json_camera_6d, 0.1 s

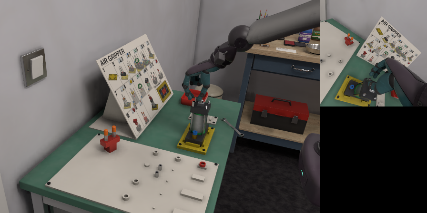R 115 -34 1000, -6 89 45, -89 -25 39, 14, tips 15 32 124, 24 61 125, 6 62 125, -10 40 66, -22 40 59. Base. Camera 588, 6 -89 -46
{"arm": {"position": [0.115, -0.034, 1.000], "rotation": [-0.460, 0.375, -0.805, -0.886, -0.250, 0.390], "gripper": 0.014, "thumb": [0.015, 0.032, 0.124], "index": [0.024, 0.061, 0.125], "middle": [0.006, 0.062, 0.125], "ring": [-0.010, 0.040, 0.066], "little": [-0.022, 0.040, 0.059]}, "base": [0.000, 0.000, 0.000]}

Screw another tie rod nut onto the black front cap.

{"arm": {"position": [0.113, -0.035, 1.001], "rotation": [-0.164, 0.440, -0.883, -0.985, -0.130, 0.118], "gripper": 0.014, "thumb": [0.015, 0.032, 0.124], "index": [0.024, 0.061, 0.125], "middle": [0.006, 0.061, 0.125], "ring": [-0.010, 0.040, 0.065], "little": [-0.021, 0.040, 0.059]}, "base": [0.000, 0.000, 0.000]}
